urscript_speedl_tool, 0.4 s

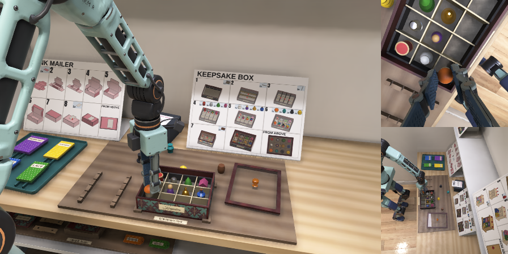R -100 536 652, 0 100 0, 56 0 -83, 27. Base. Camera 626, 1 48 88, 100 -2 0

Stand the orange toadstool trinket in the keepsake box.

speedl(in_tool([0.002, 0.003, 0.019, 0.00, 0.00, -0.02]), a=5)
rq_move(214)
set_base([0.000, 0.000, 0.000])
